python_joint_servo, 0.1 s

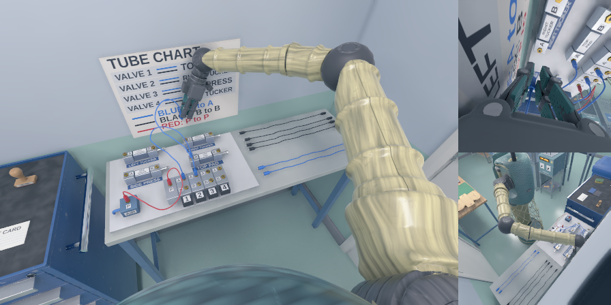R joints 97 31 70 74 -57 -63 -59, 905 -88 197, -3 42 -91, -100 -4 1, 14. Torso joints 767. Base. Head -18 47. Camera 127 -26 765, 65 -21 -73, -31 -95 0
arm.servo_j([1.699, 0.542, 1.228, 1.289, -0.997, -1.100, -1.036])
arm.gripper.move(0.014)
torso.move(0.767)
base.move(0.000, 0.000, 0.000)
head.move(-0.314, 0.820)

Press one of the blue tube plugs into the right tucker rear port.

arm.servo_j([1.695, 0.546, 1.227, 1.296, -1.001, -1.083, -1.038])
arm.gripper.move(0.000)
base.move(0.000, 0.000, -0.001)
